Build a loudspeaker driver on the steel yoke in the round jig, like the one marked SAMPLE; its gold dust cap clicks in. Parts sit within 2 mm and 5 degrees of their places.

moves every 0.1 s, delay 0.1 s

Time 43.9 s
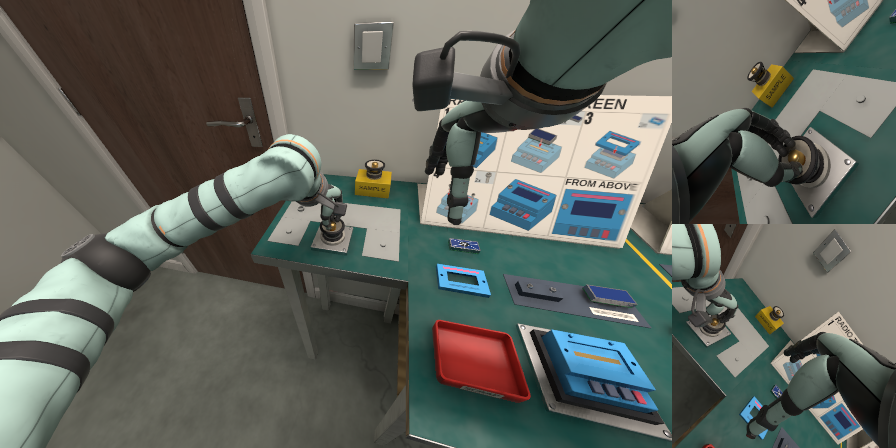C543 R530541302503600498510502599081t513490603i518589604m503589605e599505261 L497584343501600497465497406017t512475604i520445605m506446605e419560298

L500491498
Lt500501500
hold
hold
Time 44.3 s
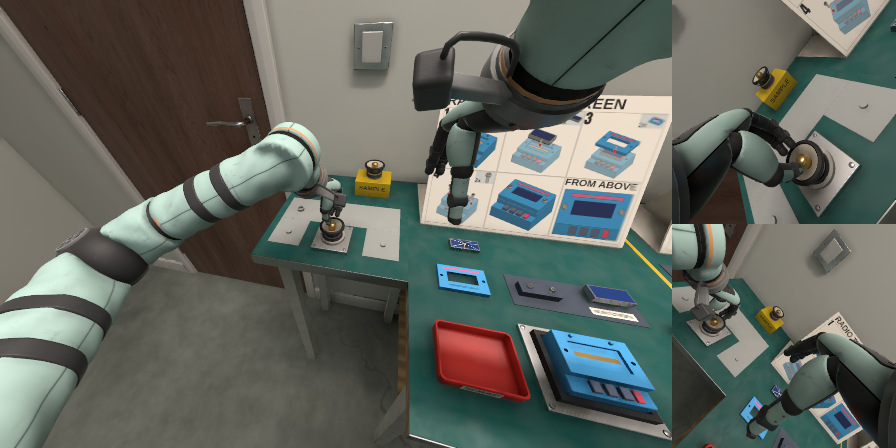C543 R530542302503600498510502599081t513490603i518589604m503589605e599505261 L497581343501600497465497406018t512476604i520445605m506445605e419559299

L499485498t500506500i500494500m500494500
L498471495t500512500i500488500m500488500
L495467486t500516500i499484500m500484500
L491467478t500518500i499482500m500482500e492482498
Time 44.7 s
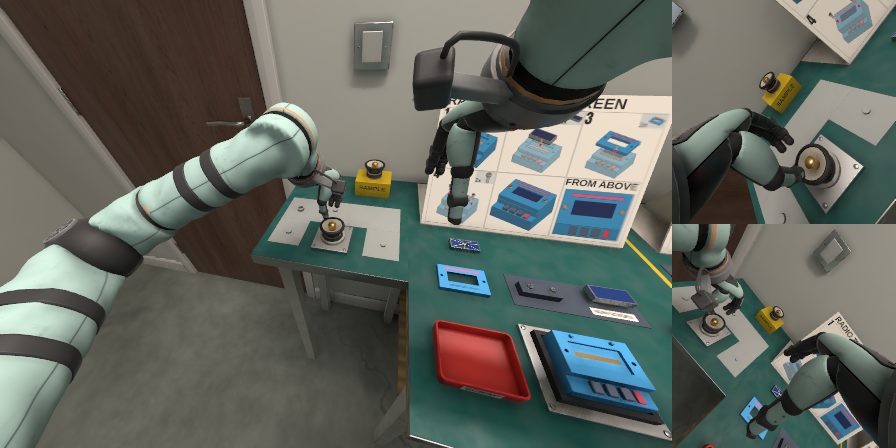C543 R530542302503600498510502599081t513490603i518589604m503589605e599505260 L496572340501600497465497406039t512486604i520435605m506435605e418552299

L488471472t500519500i500483500m500482500
L487475469t501516500i500486500m500485500
L487479471i500491500
L489483475
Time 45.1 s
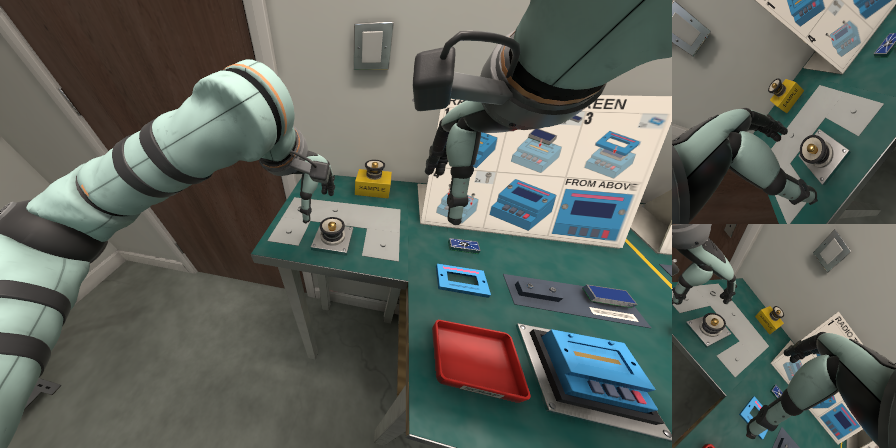C543 R530541302503600498510502599081t513490603i518589604m503589605e599505261 L491561328501600497465498406078t513506604i520415606m506416606e411543296

L494490485t500501500
L498496494
hold
hold
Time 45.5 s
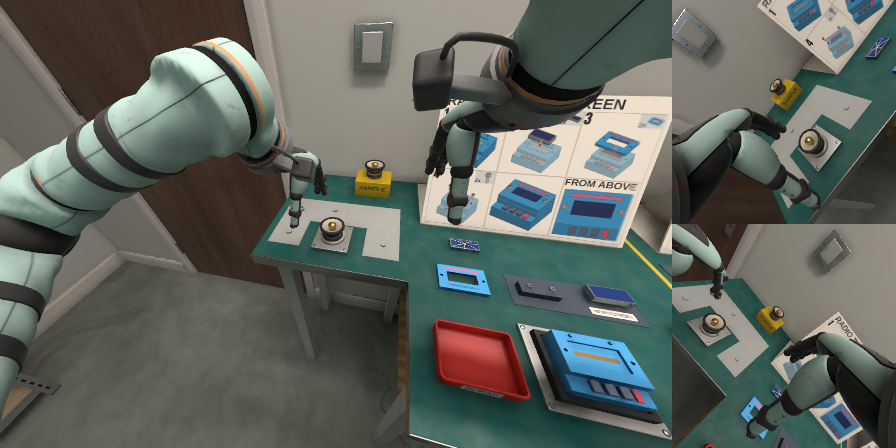C543 R530542302503600498510502599081t513490603i518589604m503589605e599505261 L489559324501600497465497406080t513507604i520414605m506415605e409541295

hold
hold
hold
hold
